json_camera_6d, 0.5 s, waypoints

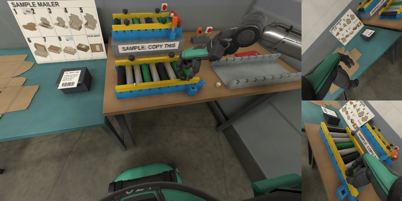R 136 -103 443, -3 58 81, -71 -59 39, 14, tips 15 27 124, 15 67 126, 7 44 69, -10 42 62, -22 41 56. L -591 76 145, -3 57 82, -2 82 -57, 46, tips 15 -16 124, 24 -78 126, 7 -77 125, -10 -40 66, -22 -39 59. Base. Head -10 45. Camera 1243, 3 -58 -82
{"right": {"position": [0.136, -0.103, 0.443], "rotation": [-0.708, 0.560, -0.430, -0.706, -0.590, 0.393], "gripper": 0.014, "thumb": [0.015, 0.027, 0.124], "index": [0.015, 0.067, 0.126], "middle": [0.007, 0.044, 0.069], "ring": [-0.010, 0.042, 0.062], "little": [-0.022, 0.041, 0.056]}, "left": {"position": [-0.591, 0.076, 0.145], "rotation": [0.999, 0.036, 0.010, -0.023, 0.820, -0.571], "gripper": 0.046, "thumb": [0.015, -0.016, 0.124], "index": [0.024, -0.078, 0.126], "middle": [0.007, -0.077, 0.125], "ring": [-0.010, -0.040, 0.066], "little": [-0.022, -0.039, 0.059]}, "base": [0.000, 0.000, 0.000], "head": [-0.174, 0.784]}

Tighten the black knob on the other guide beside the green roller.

{"right": {"position": [0.136, -0.103, 0.442], "rotation": [-0.708, 0.560, -0.430, -0.705, -0.590, 0.393], "gripper": 0.017, "thumb": [0.004, 0.026, 0.125], "index": [0.027, 0.068, 0.126], "middle": [0.007, 0.044, 0.069], "ring": [-0.010, 0.042, 0.062], "little": [-0.022, 0.041, 0.055]}, "left": {"position": [-0.591, 0.076, 0.145], "rotation": [0.999, 0.035, 0.010, -0.023, 0.821, -0.571], "gripper": 0.046, "thumb": [0.015, -0.017, 0.124], "index": [0.024, -0.078, 0.126], "middle": [0.007, -0.077, 0.125], "ring": [-0.010, -0.040, 0.066], "little": [-0.021, -0.039, 0.059]}, "base": [0.000, 0.000, 0.000], "head": [-0.177, 0.784]}
